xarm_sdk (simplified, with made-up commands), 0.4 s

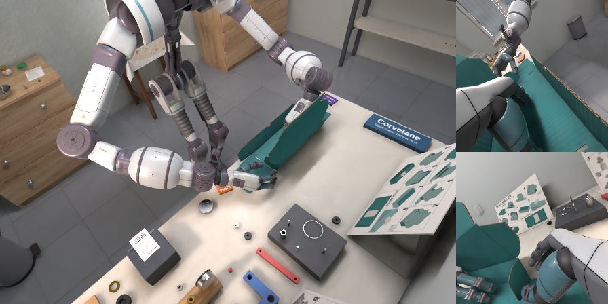R 659 -183 39, 4 91 -41, 100 -5 0, 42, tips 21 27 153, 30 89 154, 6 89 154. L 640 49 20, 15 -4 -99, 8 100 -3, 113, tips 19 8 153, 28 -123 154, 6 -128 154. Base. Camera 1032 -675 907, -49 41 -77, 73 67 -10
right.set_servo_cartesian([659.1, -183.4, 38.7, -179.7, -65.7, 87.1])
right.set_gripper_position(299)
right.move_thumb(21.2, 26.8, 153.5)
right.move_index(29.9, 89.1, 154.4)
right.move_middle(5.9, 89.2, 154.4)
left.set_servo_cartesian([640.0, 49.4, 19.5, -178.3, 8.5, 175.6])
left.set_gripper_position(810)
left.move_thumb(19.0, 8.3, 152.7)
left.move_index(27.8, -123.2, 154.3)
left.move_middle(5.8, -127.9, 154.2)
base.move(0.0, 0.0, 0.0)

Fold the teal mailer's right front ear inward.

right.set_servo_cartesian([577.4, -217.7, 41.4, -180.3, -66.1, 88.0])
right.move_thumb(21.5, 27.2, 153.1)
right.move_index(29.8, 89.7, 153.9)
right.move_middle(6.0, 89.1, 153.8)
left.set_servo_cartesian([638.8, 49.8, 2.5, -179.9, 8.1, 175.4])
left.set_gripper_position(798)
left.move_thumb(21.7, 7.3, 153.2)
left.move_index(30.0, -123.0, 154.6)
left.move_middle(5.7, -127.4, 154.5)
base.move(0.2, 0.1, 0.0)
